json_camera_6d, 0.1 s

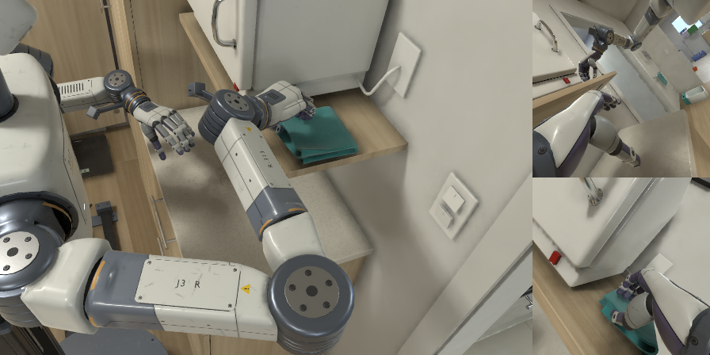R 40 -117 899, 26 33 91, 61 -78 11, 30, tips 15 24 124, 21 69 125, 4 69 125, -12 70 122, -27 72 109. L -229 -60 1086, 46 86 22, -57 10 82, 96, tips 15 12 123, 21 -106 124, 4 -106 125, -13 -107 122, -28 -104 102. Base. Camera 1778, 8 -68 -73
{"right": {"position": [0.040, -0.117, 0.899], "rotation": [-0.750, -0.526, 0.401, 0.610, -0.785, 0.111], "gripper": 0.030, "thumb": [0.015, 0.024, 0.124], "index": [0.021, 0.069, 0.125], "middle": [0.004, 0.069, 0.125], "ring": [-0.012, 0.070, 0.122], "little": [-0.027, 0.072, 0.109]}, "left": {"position": [-0.229, -0.060, 1.086], "rotation": [-0.683, 0.499, -0.533, -0.568, 0.095, 0.817], "gripper": 0.096, "thumb": [0.015, 0.012, 0.123], "index": [0.021, -0.106, 0.124], "middle": [0.004, -0.106, 0.125], "ring": [-0.013, -0.107, 0.122], "little": [-0.028, -0.104, 0.102]}, "base": [0.000, 0.000, 0.000]}

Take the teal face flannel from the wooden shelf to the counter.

{"right": {"position": [0.046, -0.118, 0.907], "rotation": [-0.749, -0.526, 0.402, 0.610, -0.785, 0.109], "gripper": 0.030, "thumb": [0.015, 0.024, 0.124], "index": [0.021, 0.069, 0.126], "middle": [0.004, 0.069, 0.124], "ring": [-0.012, 0.070, 0.122], "little": [-0.027, 0.072, 0.109]}, "left": {"position": [-0.229, -0.060, 1.086], "rotation": [-0.684, 0.499, -0.533, -0.568, 0.096, 0.817], "gripper": 0.096, "thumb": [0.015, 0.012, 0.123], "index": [0.021, -0.106, 0.124], "middle": [0.004, -0.106, 0.125], "ring": [-0.013, -0.107, 0.122], "little": [-0.028, -0.104, 0.102]}, "base": [0.000, 0.000, 0.000]}
